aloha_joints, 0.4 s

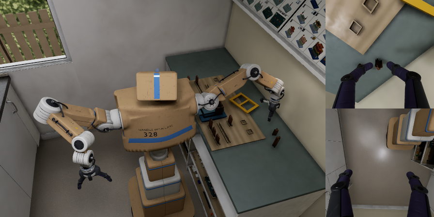R joints -8 133 17 136 -60 31 65, 254 -381 269, 0 0 -100, 0 100 0, 126, tips 0 -74 146, 0 74 147. L joints 38 119 -98 71 -31 35 17, 7 781 135, 9 10 -99, -68 73 1, 32, tips 0 25 146, 0 -24 146. Torso joints 584. Base. Camera 888 -201 1390, -67 17 -72, 26 97 -1
[0.667, 2.073, -1.704, 1.237, -0.546, 0.616, 0.291, 0.25, 0.000, 0.025, 0.146, 0.000, -0.024, 0.146, -0.142, 2.314, 0.304, 2.373, -1.045, 0.548, 1.128, 1.00, 0.000, -0.074, 0.146, 0.000, 0.074, 0.147, 0.584, 0.000, 0.000, 0.000]

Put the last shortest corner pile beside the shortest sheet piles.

[0.657, 1.988, -1.589, 1.131, -0.672, 0.568, 0.528, 0.25, 0.000, 0.025, 0.146, 0.000, -0.024, 0.147, -0.142, 2.314, 0.303, 2.372, -1.045, 0.548, 1.127, 1.00, 0.000, -0.074, 0.146, 0.000, 0.074, 0.147, 0.584, 0.000, 0.000, 0.000]
